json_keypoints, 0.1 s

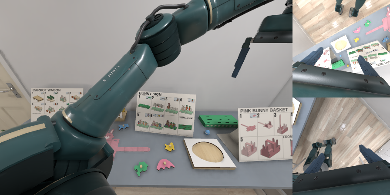R 275 -395 418, 0 0 -100, 0 -100 0, 110. L 467 -10 514, 0 0 -100, 0 100 0, 110. Base. Head 41 30. Camera 97 60 589, 65 57 -50, 66 -75 0
{"right": {"points": [274.5, -394.8, 538.0, 274.5, -329.8, 418.0, 274.5, -459.8, 417.9]}, "left": {"points": [467.5, -9.6, 633.6, 467.2, 55.4, 513.6, 467.7, -74.6, 513.6]}, "base": [0.0, 0.0, 0.000], "head": [0.722, 0.521]}

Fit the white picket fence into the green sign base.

{"right": {"points": [274.1, -394.6, 537.8, 274.1, -329.6, 417.8, 274.2, -459.6, 417.8]}, "left": {"points": [463.2, 20.9, 626.8, 458.8, 66.4, 506.9, 467.7, -24.4, 506.8]}, "base": [0.1, -0.1, 0.000], "head": [0.719, 0.521]}
